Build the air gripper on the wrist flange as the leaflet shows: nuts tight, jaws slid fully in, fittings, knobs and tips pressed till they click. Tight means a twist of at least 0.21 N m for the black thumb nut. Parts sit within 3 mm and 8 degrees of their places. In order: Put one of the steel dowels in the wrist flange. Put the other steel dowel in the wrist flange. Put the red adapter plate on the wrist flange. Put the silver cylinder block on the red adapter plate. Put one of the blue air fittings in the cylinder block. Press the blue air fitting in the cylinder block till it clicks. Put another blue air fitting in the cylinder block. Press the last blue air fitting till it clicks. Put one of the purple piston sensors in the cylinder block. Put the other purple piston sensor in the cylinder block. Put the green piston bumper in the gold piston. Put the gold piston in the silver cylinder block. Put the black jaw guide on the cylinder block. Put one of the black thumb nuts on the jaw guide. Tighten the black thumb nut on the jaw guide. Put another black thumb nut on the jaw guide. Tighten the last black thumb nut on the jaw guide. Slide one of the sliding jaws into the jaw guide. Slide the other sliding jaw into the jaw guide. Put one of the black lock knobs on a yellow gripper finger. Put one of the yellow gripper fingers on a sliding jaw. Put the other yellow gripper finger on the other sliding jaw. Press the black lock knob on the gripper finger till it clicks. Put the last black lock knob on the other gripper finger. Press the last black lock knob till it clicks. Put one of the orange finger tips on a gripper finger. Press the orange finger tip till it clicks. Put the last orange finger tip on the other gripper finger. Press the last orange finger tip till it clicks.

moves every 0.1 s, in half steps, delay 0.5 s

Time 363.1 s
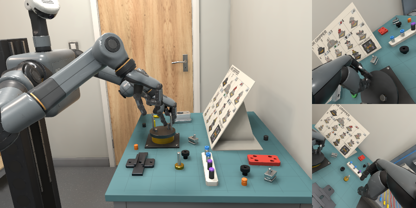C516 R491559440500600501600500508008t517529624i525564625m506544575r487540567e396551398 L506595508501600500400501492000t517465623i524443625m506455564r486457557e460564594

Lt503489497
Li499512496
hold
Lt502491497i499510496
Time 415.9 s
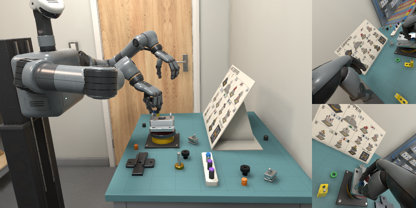C516 R491584516502600497591497458003t518532623i524558625m506545564r486543557e457532436 L509559585499600499414500551059t517492624i527416625m506415625r484415621e424552644

R500500500e500486500
Re502480500
R502502498e500480500
Re500488502
R500502500
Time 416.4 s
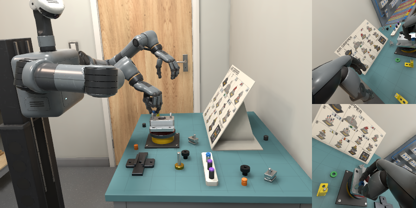C516 R491584516502600497591497459003t518532623i524558625m506545564r486543557e457532436 L509559585499600499414500551059t517492624i527416625m506415625r484415621e424552644

R500502500500500502500
hold
R500502500
hold
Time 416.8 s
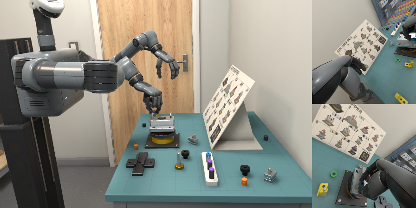C516 R491585515502600497591497459003t518532623i524558625m506545564r486543557e457528437 L509559585499600499414500551059t517492624i527416625m506415625r484415621e424552644

R500506500
R498510500
R498514500t501510498
R500498500t501512497i499488496
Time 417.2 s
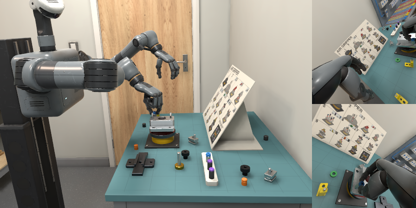C516 R491585515501600497591497459003t518532623i524558625m506545564r486543557e457528437 L509559585499600499414500551059t517492624i527416625m506415625r484415621e424552644

hold
Rt503512497
hold
hold
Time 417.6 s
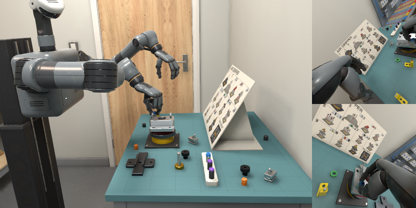C516 R491586515502600497591497459003t518532623i524557625m506545564r486543557e457529437 L509559585499600499414500551059t517492624i527416625m506415625r484415621e424552644

hold
Rt503508498i499491497
R498500500
R498502498
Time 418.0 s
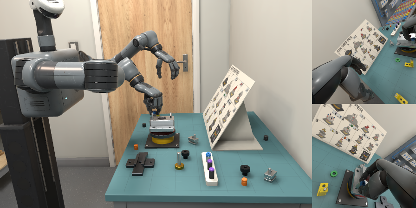C516 R491585516501600497591497459002t516532623i524557625m506545564r486543557e457529437 L509559585499600499414500551059t517492624i527416625m506415625r484415621e424552644

R498506498
R500508500
R500510500
R500508500
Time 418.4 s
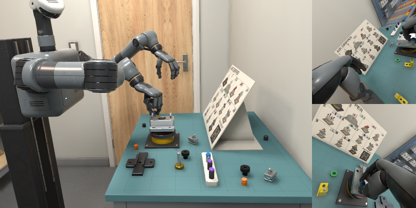C516 R491585515501600497591497459003t517532623i524558625m506545564r486543557e457529437 L509559585499600499414500551059t517492624i527416625m506415625r484415621e424552644

hold
hold
hold
Rt501504499i500495498
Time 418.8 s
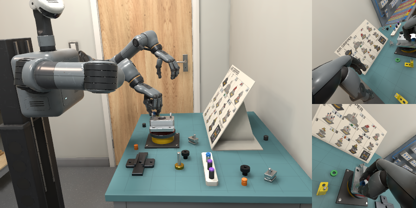C516 R491587515501600496591497459003t517532623i524558625m506545564r486543557e457529437 L509559585499600499414500551059t517492624i527416625m506415625r484415621e424552644

Rt499500500i500499500
Rt500499500i500501500
Rt500499500i500502500
Rt501498500i500502500
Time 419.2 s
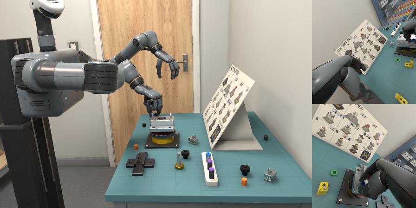C516 R491587515501600497591497459003t517532623i524558625m506545564r486543557e457530437 L509559585499600499414500551059t517492624i527416625m506415625r484415621e424552644

Rt500497500i500503500
Rt500496500i500506500m500499504r500499504
Rt500499500m500500506r500498506
Rm500500506r500498507
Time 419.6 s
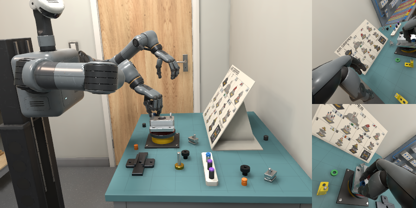C516 R491587515501600497591497459005t516530624i525559626m506545564r486543557e457530437 L509559585499600499414500551059t517492624i527416625m506415625r484415621e424552644

Rm500500506r500499505
R500496500m500500505r500500504
R500488500m500500504
R498480500m500500502e500478500
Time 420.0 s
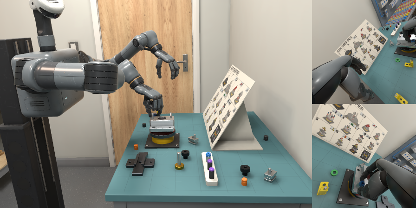C516 R491587515501600497591497459011t517527624i525564625m506544566r487542559e457530437 L509559585499600499414500551059t517492624i527416625m506415625r484415621e424552644

R498474500e500462502 Le500500500
R500478500500500498500e499464506
R500490502e499482504
R500494500e499490504
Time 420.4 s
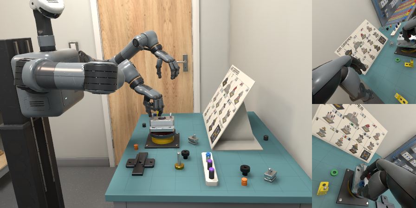C516 R491587515501600497591497459011t517527624i525566625m506544573r487540566e457529437 L509559585499600499414500551059t517492624i527416625m506415625r484415621e424552644

hold
hold
hold
Rt500503500i500495500
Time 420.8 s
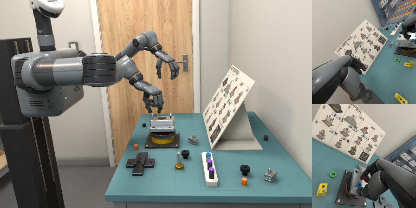C516 R491582515502600497591497459011t517527624i525566625m506544574r487541566e457523437 L509559585499600499414500551059t517492624i527416625m506415625r484415621e424552644

Rt500505500i499493500
Rt500505500i499493499
Rt500505500i499492499
Rt500505500i499493500
Rt500505500
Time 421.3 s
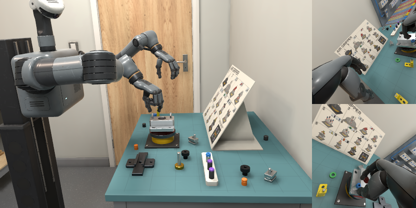C516 R491582515502600497591497459011t517528624i525566625m506544574r487541566e457522437 L509559585499600499414500551059t517492624i527416625m506415625r484415621e424552644

R500500500t500505500i500495500
Rt500505500
Rt500505500
Rt500504499i499496499
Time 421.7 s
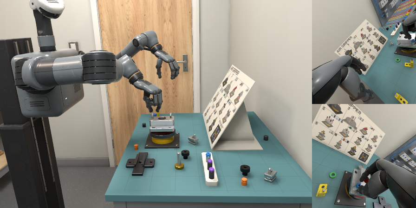C516 R491582515502600497591497459000t517534624i524556625m506544574r487541566e457522437 L509559585499600499414500551059t517492624i527416625m506415625r484415621e424552644

R500502500i500498499m500500499r500500499
R500506502
R498510502t501505498i500495498
R498510500t501505499m500500497r500500498
